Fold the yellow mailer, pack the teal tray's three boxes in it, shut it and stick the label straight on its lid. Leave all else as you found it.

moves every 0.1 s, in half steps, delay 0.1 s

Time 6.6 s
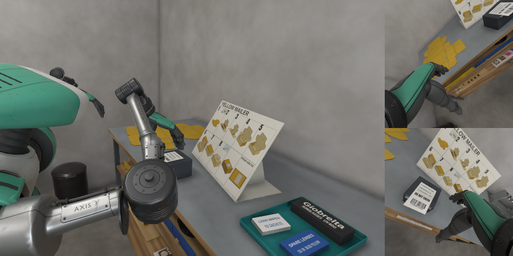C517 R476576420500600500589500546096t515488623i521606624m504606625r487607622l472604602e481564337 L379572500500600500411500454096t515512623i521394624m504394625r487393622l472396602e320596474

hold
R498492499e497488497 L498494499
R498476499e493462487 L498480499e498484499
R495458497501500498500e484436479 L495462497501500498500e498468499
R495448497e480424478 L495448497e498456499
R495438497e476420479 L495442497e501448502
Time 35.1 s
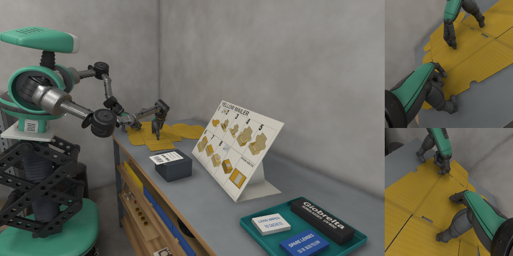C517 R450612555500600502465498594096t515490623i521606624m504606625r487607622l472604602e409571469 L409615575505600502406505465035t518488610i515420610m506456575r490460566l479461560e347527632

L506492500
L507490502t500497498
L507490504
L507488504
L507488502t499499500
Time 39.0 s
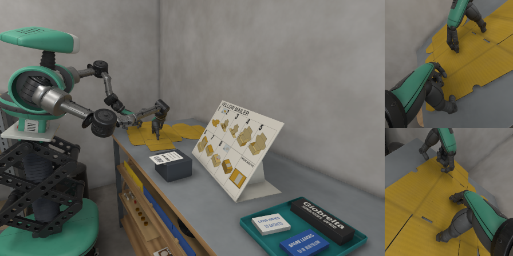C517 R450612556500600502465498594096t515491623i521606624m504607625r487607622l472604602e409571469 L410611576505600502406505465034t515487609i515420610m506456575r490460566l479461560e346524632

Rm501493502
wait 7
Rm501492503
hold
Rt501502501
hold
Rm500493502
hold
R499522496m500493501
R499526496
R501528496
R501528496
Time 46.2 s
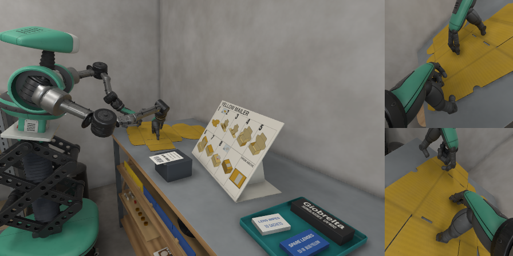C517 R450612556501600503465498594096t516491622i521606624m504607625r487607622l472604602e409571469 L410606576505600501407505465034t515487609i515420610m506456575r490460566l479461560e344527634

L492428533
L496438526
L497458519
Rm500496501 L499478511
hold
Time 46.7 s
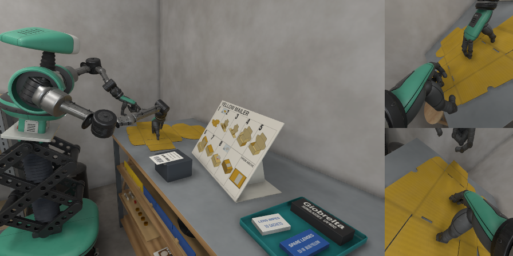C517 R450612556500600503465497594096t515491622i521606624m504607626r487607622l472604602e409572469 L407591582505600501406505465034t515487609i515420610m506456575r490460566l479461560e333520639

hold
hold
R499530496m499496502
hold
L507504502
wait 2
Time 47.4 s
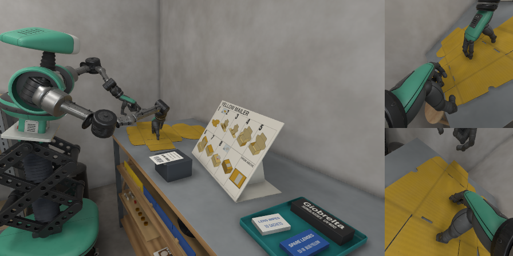C517 R450612556500600503465498594096t515491622i521606624m504607625r487607622l472604602e409572469 L407590582505600501406505465034t515487609i515420610m506456575r490460566l479461560e332519639

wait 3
L503504503
L502504514502500501500
L499504529505500503500
L495502545507498504500
L491502560508496506500e462490514
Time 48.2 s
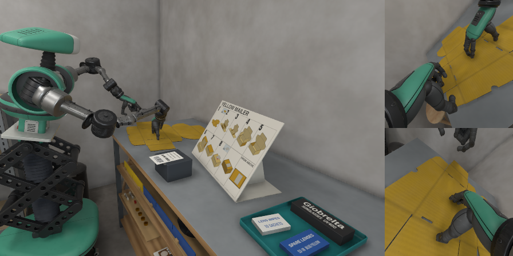C517 R450612556500600503465498594096t515491622i521606624m504607625r487607622l472604602e409572469 L407591585504600503406505465034t515487609i515420610m506456575r490460566l479461560e331519640

L487502576508496506500e450484515
L479502588506496509500
L471504594505494511500e430492518
Rm500496501 L463508594503494512500e424498516
R501532496 L460506591501496510500e417504513
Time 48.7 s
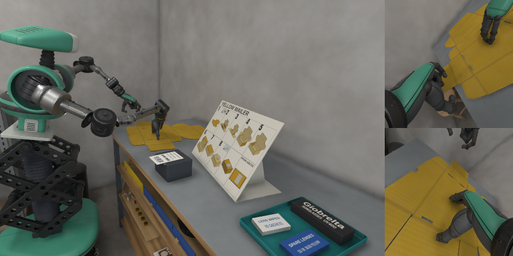C517 R450612556500600503465498594096t515491622i521606624m504607625r487607622l472604602e409571469 L401591605497600509408501462034t515487609i515420610m506456575r490460566l479461560e317517644

L454512584496498509500e410520513
L451518573490502509500e410530511
L450526552483506506500e413546506
R499530496 L456530530480508503500e418558503
L465534507480512501500e430578500
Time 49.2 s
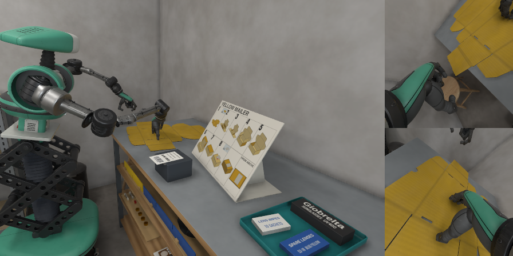C517 R450612556501600502465498594096t516491622i521606624m504607625r487607622l472604602e409571470 L389594623491599504408493462034t515487609i515420610m506456575r490460566l479461560e293524647

R501532496m501495503 L474530488479516499500e443588496
L485528465479522497500e459592492
L495526441478530495500e479600489
L511524429478530495500e499608488
R501532496 L525518444485512498500e521602486
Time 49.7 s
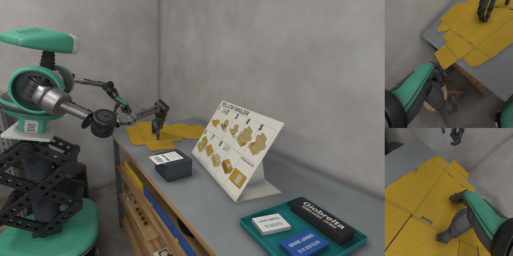C517 R450612556501600503465498594096t515490622i521606624m504607625r487607622l472604602e409572469 L381602618491598485403488480034t515487609i515420610m506456575r490460566l479461560e280547646

Rm500495502 L526528473496484507500
L531524492504466514500
L538516488507464513500
L547508465510472506500
L552502439511484501500e590560472
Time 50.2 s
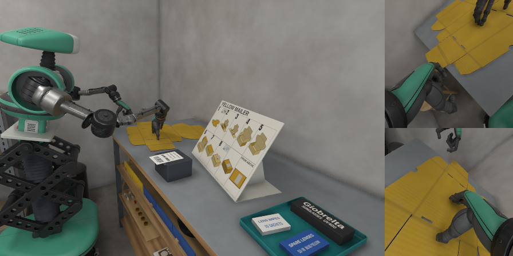C517 R450612556501600503465498594096t516491622i521606624m504607625r487607622l472604602e409571469 L387607609489597479406483470034t515487609i515420610m506456575r490460566l479461560e291570642

L553494418512494497500
Rm499495502 L552484412513500493500e595536467
R499530496 L545478412512502491500
L539472420514504490500e587514467
L532470425513504488500
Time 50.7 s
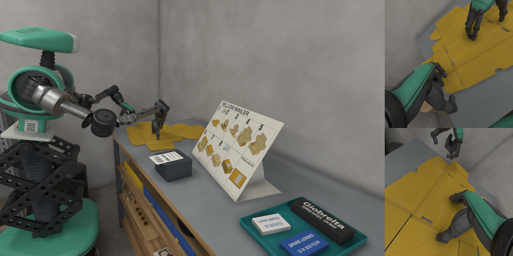C517 R450612556500600503465498594096t516491622i521606624m504607625r487607622l472604602e409571469 L400604590493599489408490463034t515487609i515420610m506456575r490460566l479461560e315583634

L527468437512502489500e567500472
L521472447510502491500
R501532496 L516478457508502492500
L510484468506502492500e531494486
L507490480
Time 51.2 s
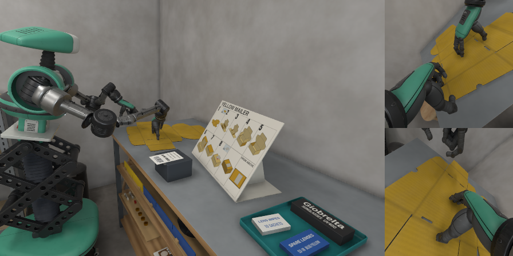C517 R450612556500600503465498594096t515491622i521606624m504607625r487607622l472604602e409571469 L406597575502600499407501464034t515487609i515420610m506456575r490460566l479461560e332583626

L506496492502500499500
L506500498500500500500
hold
hold
hold
hold
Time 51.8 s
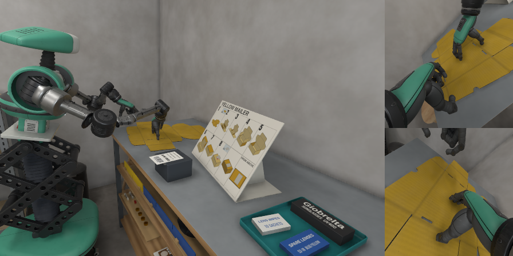C517 R450612556500600503465498594096t516491622i521606624m504607625r487607622l472604602e409571469 L407594572505600502407505465034t515487609i515420610m506456575r490460566l479461560e335583625

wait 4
Rm500494502 L502508501
L502516499
L504526501
L507532502
L505542503
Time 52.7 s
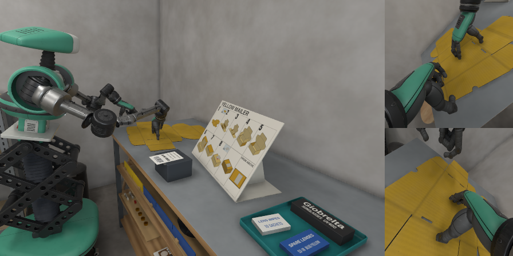C517 R450612556500600503465498594096t516491622i521606624m504607625r487607622l472604602e409571469 L407598572505600502407505465034t515487609i515420610m506456575r490460566l479461560e334583625

L504548501
L504552501
L504552501
L504546501
L504540501
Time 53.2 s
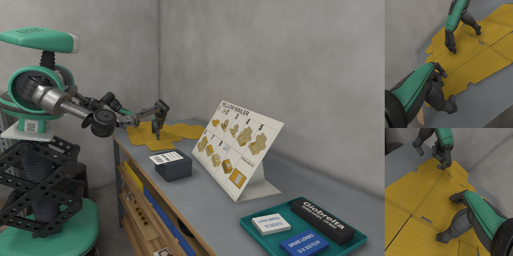C517 R450612556500600503465498594096t516490622i521606624m504607625r487607622l472604602e409571469 L407610572505600502407505465034t515487609i515420610m506456575r490460566l479461560e329587625

L504530501e492500502
L502522501
L502512501
hold
hold
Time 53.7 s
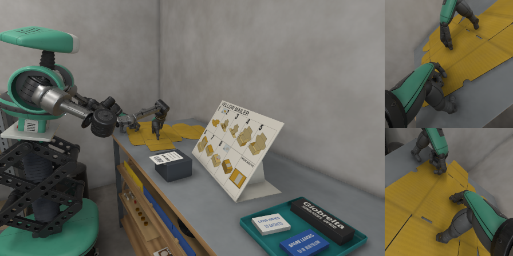C517 R450612556500600503465498594096t516490622i521606624m504607625r487607622l472604602e409571469 L407615572505600502406505465034t515487609i515420610m506456575r490460566l479461560e327587625

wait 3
L506502500
L507500502
L509500504
L509502504
L509504504
L509502502
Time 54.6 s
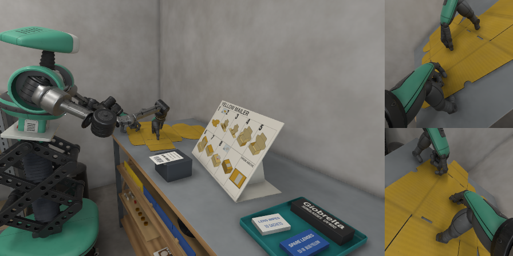C517 R450612556500600503465498594096t516490622i521606624m504606625r487607622l472604602e409571469 L409615572505600502407505465034t515487609i515420610m506456575r490460566l479461560e327587625

Rm499494502 L509502502
L509502502
L509502504
L509502504
hold
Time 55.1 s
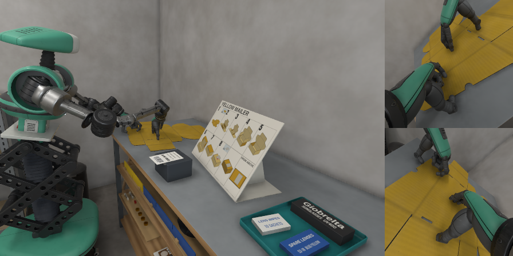C517 R450612556500600503465498594096t516490622i521606624m504606625r487607622l472604602e409571469 L410615572505600502406505465034t515487609i515420610m506456575r490460566l479461560e328587625

Rt501501500 L507502502
Rm500494502
Lt500498500
hold
hold
Lt500497499
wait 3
Lt500497498
hold
hold
Lt500497498
Lt500496498
L509500504
hold
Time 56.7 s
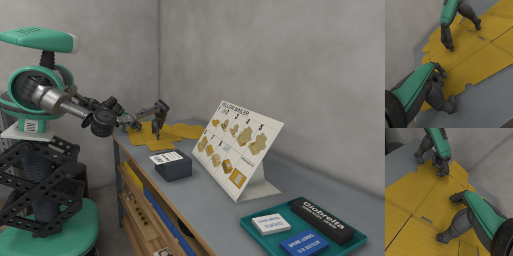C517 R450612556501600503465497594096t515490622i521606624m504606625r487607622l472604602e409571469 L410615572505600502406505465034t515487609i515420610m506456575r490460566l479461560e328587625

L507498504
Rt502502501m501494502 L507498502t501496499
L507496502
L509494502
L509494502
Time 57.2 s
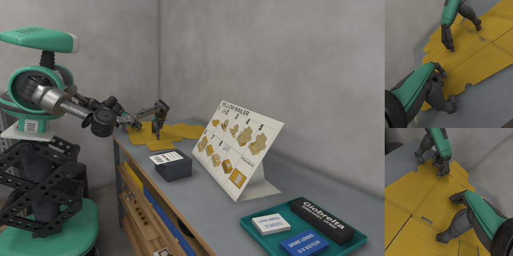C517 R450612556501600503465497594096t516490622i521606624m504606625r487607622l472604602e409571469 L410615573505600502406505465034t515487609i515420610m506456575r490460566l479461560e328587625

Rm501495502 L509494502
L507492502
L509490502
L509492504
L509492504
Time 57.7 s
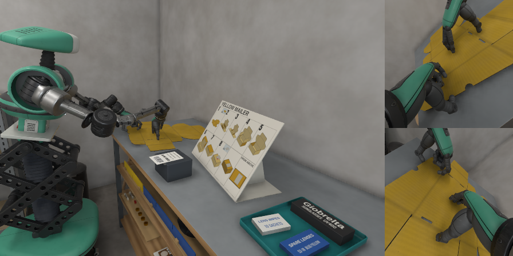C517 R450612556501600503465498594096t516490622i521606624m504606625r487607622l472604602e409571469 L410613573505600502406505465034t515487609i515420610m506456575r490460566l479461560e329587625

L507492502t502496498
L507494502
Lt501498499
Lt499502501
hold
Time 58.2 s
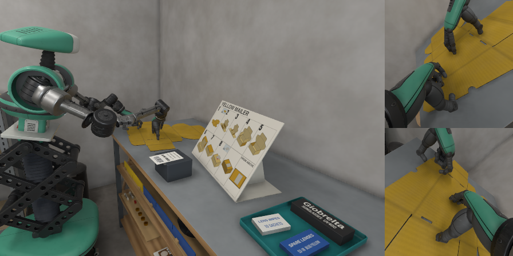C517 R450612556501600503465498594096t516490622i521606624m504606625r487607622l472604602e409571469 L411611573505600502407505465032t517485608i515420610m506456575r490460566l479461560e329586625

Lt498502501
hold
Rm500495502
Lt500501500
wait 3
L500504500
L498504499
L493508498
L491510498
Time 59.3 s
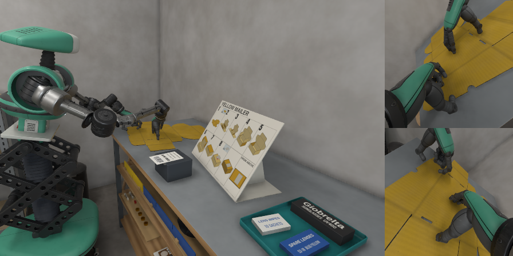C517 R450612556501600503465498594096t516490622i521606624m504606625r487607622l472604602e409571470 L410612573505600502407505465034t515487609i515420610m506456575r490460566l479461560e329587625

L493514498
L496516499
L498516499
L498512499
hold
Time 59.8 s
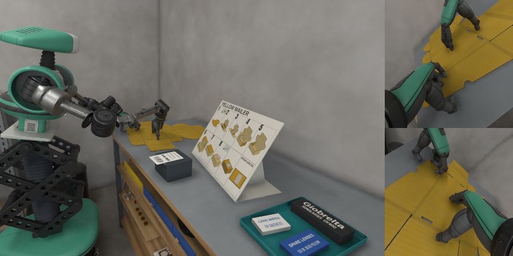C517 R450612556501600503465498594096t516490622i521606624m504606625r487607622l472604602e409571470 L408615572505600502406505465034t515487609i515420610m506456575r490460566l479461560e327588625

L502504501
hold
hold
Rm500496502
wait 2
L507502502
L509502504
L511502503
L509502504
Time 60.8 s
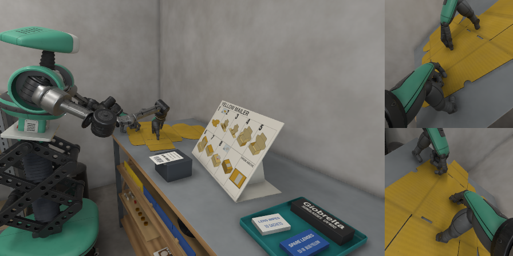C517 R450612556501600503465498594096t516490622i521606624m504606625r487607622l472604602e409571469 L408615572505600502407505465034t515487609i515420610m506456575r490460566l479461560e327588625

L509502504
L509502504
L509502502
L507502502
hold
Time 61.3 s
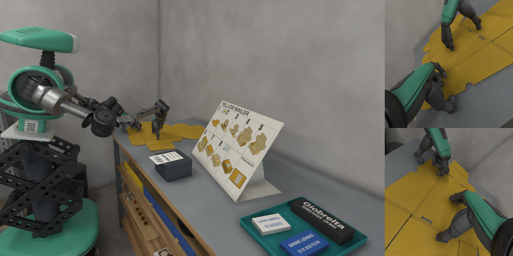C517 R450612556501600503465498594096t516490622i521606624m504606625r487607622l472604602e409571469 L410615573505600502407505465034t515487609i515420610m506456575r490460566l479461560e327588625

hold
L504502501
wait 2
L507502502
hold
Rt502501500 L507502502t500498500
L507502502
L507500502
L507500502
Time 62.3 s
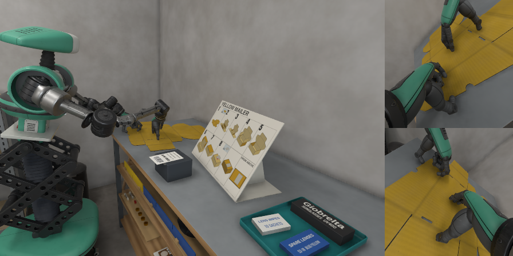C517 R450612556501600503465498594096t516490622i521606624m504607625r487607622l472604602e409571469 L410615573505600502406505465035t515488610i515420610m506456575r490460566l479461560e328587625

L509498502
L509496504t500497499
L507494504t500496499
L507492504t500496498
L509490502
Rm501495502 L509490504t500495498
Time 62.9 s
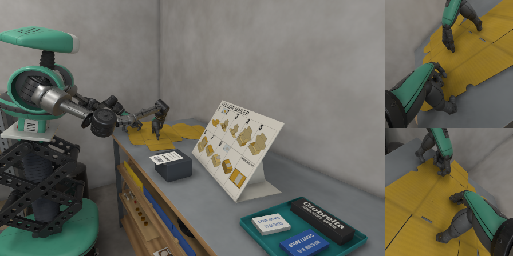C517 R450612556501600503465498594096t516491622i521606624m504607625r487607622l472604602e409571469 L410614573505600502406505465035t516488610i515420610m506456575r490460566l479461560e328587625

L509488504
L509486504t500495497
L511486503
L511486503t500495497
L509488504
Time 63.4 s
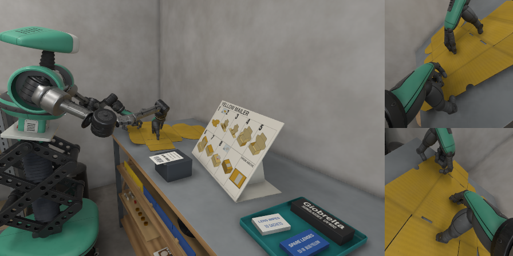C517 R450612556501600503465498594096t516491622i521606624m504607625r487607622l472604602e409571469 L411611573505600502406505465034t515487609i515420610m506456575r490460566l479461560e329587625

L505490503t500502501
L507488502t500503502
L511486503t500503502
L514486505
L516488506
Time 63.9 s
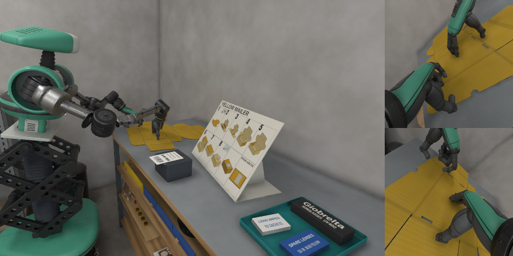C517 R450612556501600503465498594096t516491622i521606624m504607625r487607622l472604602e409571469 L413607574505600502407505465033t515486609i515420610m506456575r490460566l479461560e331586625

L516488506
L516488506
L518488506
L518490506
L518490506
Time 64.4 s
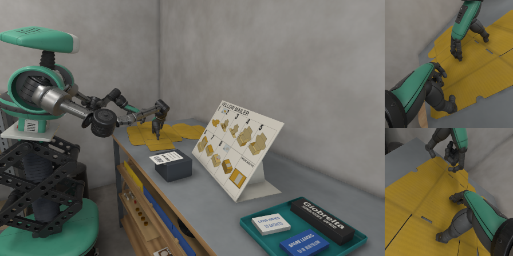C517 R450612556501600503465498594096t516491622i521606624m504607625r487607622l472604602e409571469 L416603575505600502406505465034t515487609i515420610m506456575r490460566l479461560e334584624

L518490506
L518492506
L516494506
L514496505
L509498504
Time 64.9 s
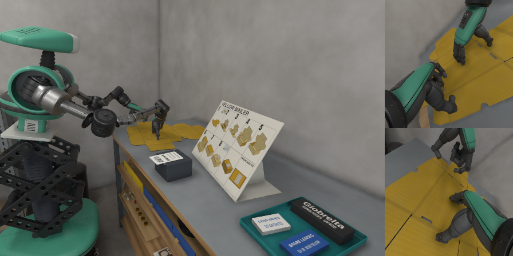C517 R450612556501600503465498594096t516491622i521606624m504607625r487607622l472604602e409571469 L419601576505600502407505465034t515487609i515420610m506456575r490460566l479461560e337583623

L507500502
hold
Rt501501500m500494502
hold
L505502503
L507502502
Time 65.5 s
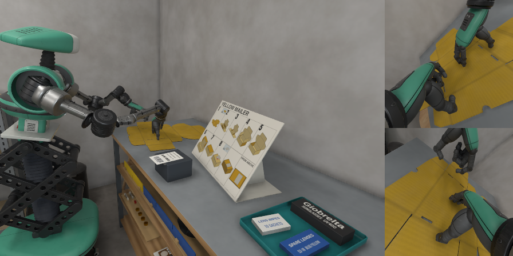C517 R450612556501600503465497594096t516490622i521606624m504606625r487607622l472604602e409571469 L421600577505600502406505465034t515487609i515420610m506456575r490460566l479461560e337583623

L507502504
L507502502
L507502502
L507502502
L507502502
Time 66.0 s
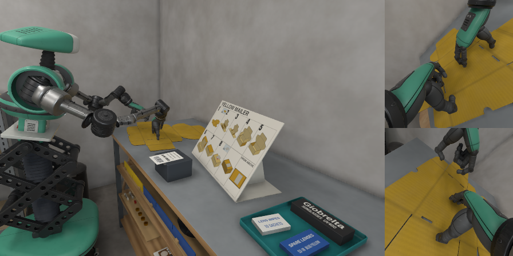C517 R450612556501600503465497594096t516490622i521606624m504606625r487607622l472604602e409571469 L422600577505600502407505465034t515487609i515420610m506456575r490460566l479461560e338583623

L507502502
L509502502
hold
L507502502
L507502502
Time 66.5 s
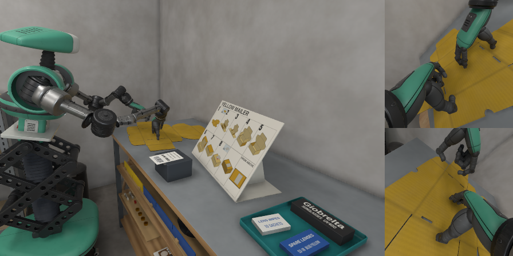C517 R450612556501600503465497594096t516490622i521606624m504607625r487607622l472604602e409571469 L423600578505600502406505465034t515487609i515420610m506456575r490460566l479461560e338582623

Rm501494502 L507502502
L507502502
L507502502
L507502502
L507502502
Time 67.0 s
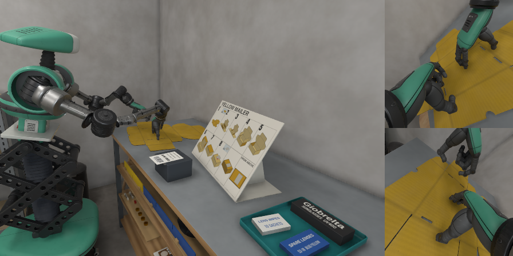C517 R450612556501600503465497594096t516490622i521606624m504607625r487607622l472604602e409571469 L424600578505600502407505465034t515487609i515420610m506456575r490460566l479461560e338582623

hold
hold
L504502501
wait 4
Rt500502500
hold
hold
L484504494503498495500t501497497i501503497
L462506487505496488500t500496500i500505499m500500499r500500499l500500499
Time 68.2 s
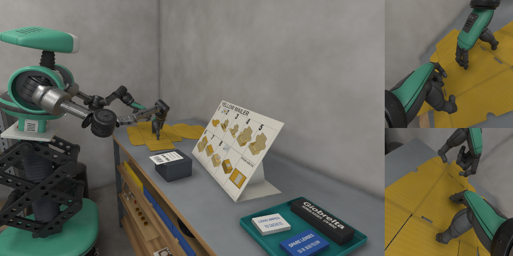C517 R450612556501600503465497594096t516490622i521606624m504607625r487607622l472604602e409571469 L424600578505600502407506465033t515486609i515420610m506456575r490460566l479461560e339582623

L438510477508494481500t500498498i500502498l499500500
L423514473510492477500t500496499i500504499l500500499
L415516466512492474500t500501499i500499499l500500501
L416516464512492474500m500500501e461520502
L430514471509492479500t500502500
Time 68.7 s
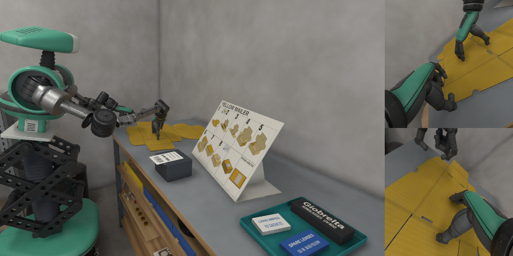C517 R450612556500600503465497594096t516490622i521606624m504607625r487607622l472604602e409571469 L406602571525596511412527461028t516483607i516424608m506456574r490460566l479461559e328587625

L447512481507494486500
Rm501493503 L473510491504496493500
L493504498
L502502501501500502500
L504502501
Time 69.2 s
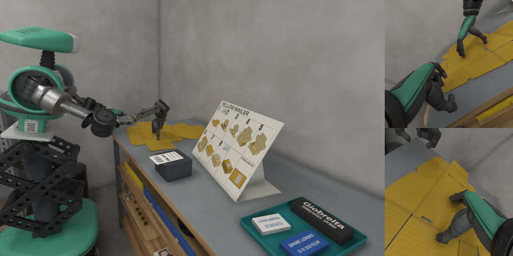C517 R450612556500600503465497594096t516491622i521606624m504607626r487607622l472604602e409571469 L397604568534593517417538459030t516484607i516423608m506456575r490460566l478461560e323590624

Rt500501501
hold
R499528496m500493502
R499524496
R499520496
R499516496m501494501
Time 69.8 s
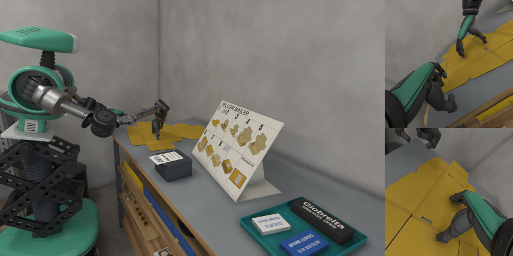C517 R450612556500600503465497594096t516490622i521606624m504606626r487607622l472604602e409571469 L397604568533593517417537459030t516484607i516423608m506456575r490460566l478461560e324590624

hold
R499514496
R499512496494498500500
R498512499494496500500t500501500
R494512502494494500500t499499501
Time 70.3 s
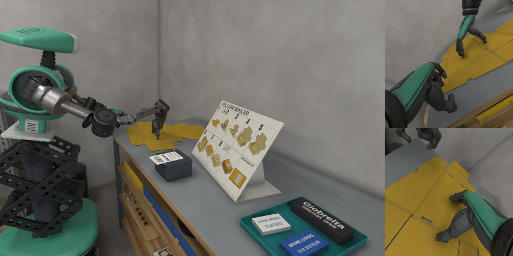C517 R450612556500600502465498594096t516491623i521606624m503606625r487607622l472604602e409571469 L397604568533593517417537459030t516484607i516423608m506456575r490460566l478461560e324590624

R490512503494492500500t499497501
R489514505494490502500
R487514507496488501500m503497501
R484514510496486499500m504499501
R483512513494486500500m504502501
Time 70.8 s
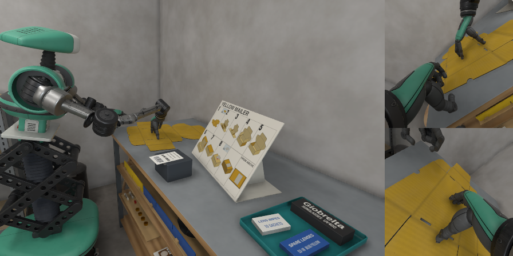C517 R448612558500600503459498591096t515488623i521606624m502600626r487607622l472604602e409571472 L397604568533593517417537459030t516484607i516423608m506456575r490460566l478461560e324590624

R483512513494486502500m504504501
R485514512494486502500m503506501
R485512512494484500500m502507500
R483512515494484500500m502509500
R485512514496486499500m502510500
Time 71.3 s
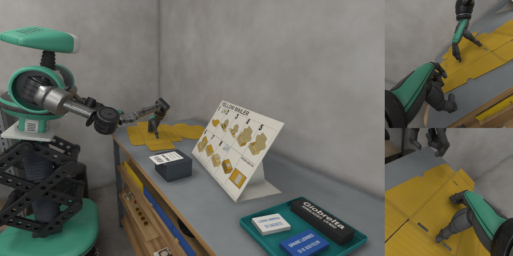C517 R445612561500600502448498586096t515488623i521606624m505600626r487607622l472604602e409570476 L397604568533593517417537459030t516484607i516423608m506456575r490460566l478461560e324590624

R485512514496486499500m501510500
R487510512496486499500m500508499
R488510509496488499500m500506499
R490510509496492499500m499504499
R491510506496494499500
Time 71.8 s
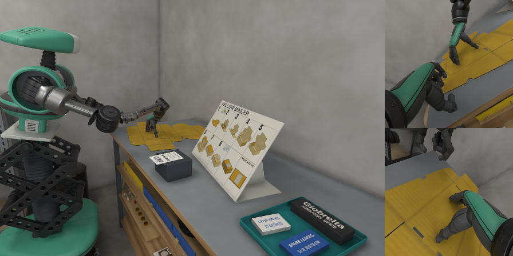C517 R442612564500600502440498580096t515488623i521606624m505609625r487607622l472604602e409569480 L397604568533593517417537459030t516484607i516423608m506456575r490460566l478461560e324590624

Rm499501500
R497510503
Rm500501500
Rm500501501
R498508501496498499500m500500501
hold
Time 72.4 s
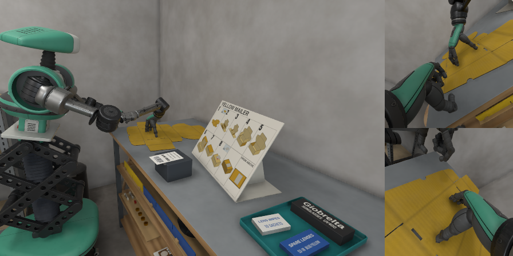C517 R442612565500600502438499579096t515488623i521606624m504608625r487607622l472604602e409569482 L397604568533593517417537459030t516484607i516423608m506456575r490460566l478461560e324590624

R498510501
Rt500499500i500502500m500499500
Rt500493497i500508496m500503498r500502499
Rt499485492i500515492m500508494r500509495l500505497
Rt500481487i500520487m500517488r500517489l499509494
Rt503483487i500519486m500519487r500518487l498516486
Rt502489490i500512489m500514489r500511491l498516484
